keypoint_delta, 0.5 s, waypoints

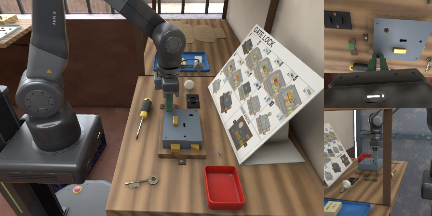R 17 460 622, 0 100 0, 10 0 -100, 9. Camera 537, -1 60 80, 100 1 0

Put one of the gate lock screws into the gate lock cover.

R500505500500500491499500510
